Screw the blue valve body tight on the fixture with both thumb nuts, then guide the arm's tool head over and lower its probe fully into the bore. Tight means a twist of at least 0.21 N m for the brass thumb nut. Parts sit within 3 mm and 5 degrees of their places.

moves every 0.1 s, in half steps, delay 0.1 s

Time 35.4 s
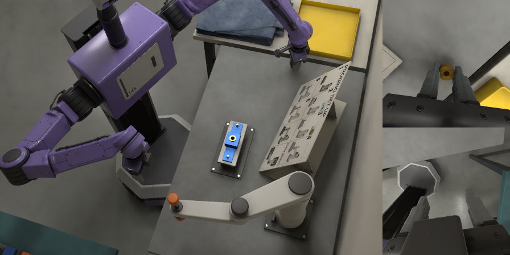C563 R432836380497600497474497404068e350783366 L573879508502600502479498598026e520763525

L413456395499430502500
L407458393499422502500e434446407
L405462393499416502500e428454408
L405464393499412502500e422462408
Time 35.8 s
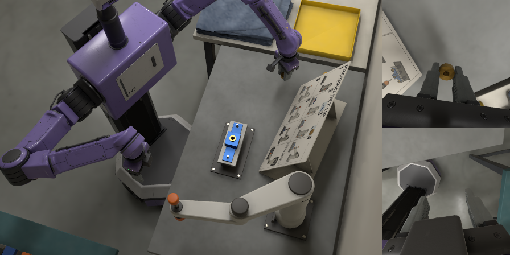C563 R432836380497600497474497404068e350783366 L559872492502600503445498584026e510753511

L405468393499408502500e413468408
L405470393499408502500e408476412
L407472393499408502500e405484416
L410472390500410500500e401492421
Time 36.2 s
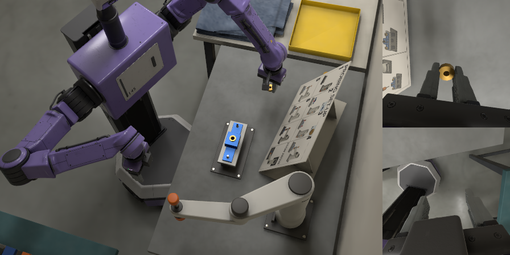C563 R432836380497600497474497404068e350783366 L542865471499600504408498539026e492746492

L408474390500412500500e405496432
L408476390498418499500e414498449
L409478394498426501500e430498468
L414480399498438501500e446498479
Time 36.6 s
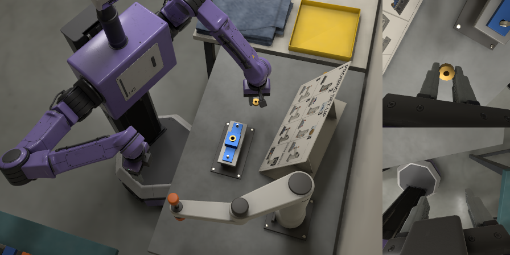C563 R432836380497600497474497404068e350783366 L528862455498600503400499496026e479746483

L424486413498452501500e466500489
L437492427499466502500e483500493
L455500446499480502500e499502496
L469504462499490502500e505504497
